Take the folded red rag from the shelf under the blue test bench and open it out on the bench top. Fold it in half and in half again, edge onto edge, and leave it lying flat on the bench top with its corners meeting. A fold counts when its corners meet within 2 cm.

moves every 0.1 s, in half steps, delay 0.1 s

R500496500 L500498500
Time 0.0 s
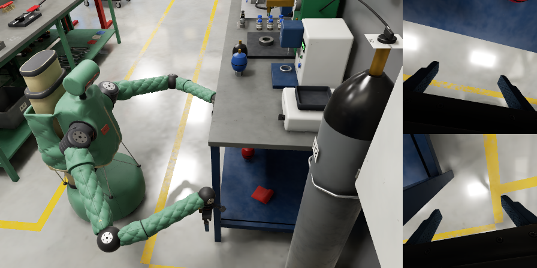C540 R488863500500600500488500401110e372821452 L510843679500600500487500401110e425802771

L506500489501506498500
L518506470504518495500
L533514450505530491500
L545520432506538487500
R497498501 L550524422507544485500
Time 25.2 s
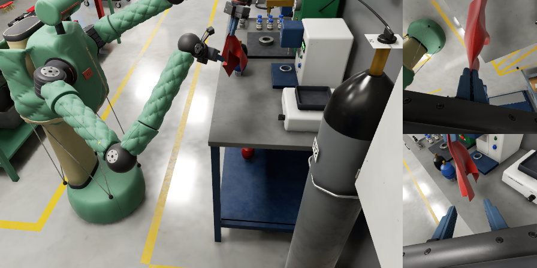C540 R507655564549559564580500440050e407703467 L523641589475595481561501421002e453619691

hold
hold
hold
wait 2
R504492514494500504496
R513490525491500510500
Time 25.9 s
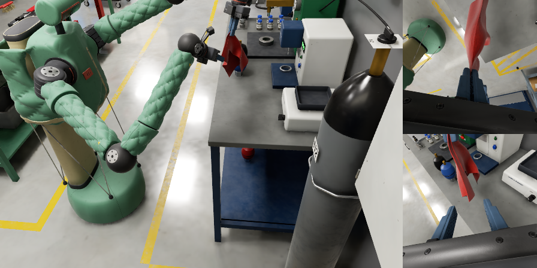C540 R507655564549559564580500440050e407703467 L523641589475595481561501421002e453619691

R522502536491500508500
R524520537
R520524530
R514518521
R506508513
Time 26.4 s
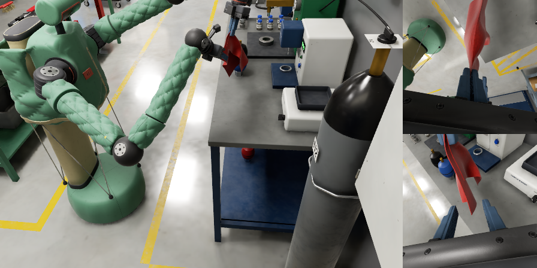C540 R512658572546564561580500440046e413701473 L523641589475595481561501421002e453619691

hold
hold
R497498503500500500460
R497498503500500500460
R497498503500500500460
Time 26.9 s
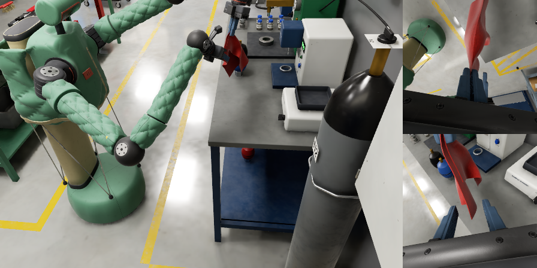C540 R513659573546564561580500440046e414702474 L523641589475595481561501421002e453619691

R497496501500500500464
hold
hold
R499496504
hold
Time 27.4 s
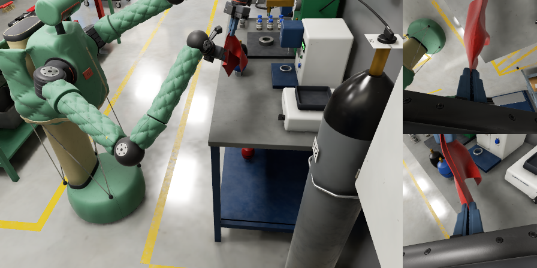C540 R513660573546564562580501440002e414702474 L523641589475595481561501421002e453619691

hold
hold
hold
hold
hold
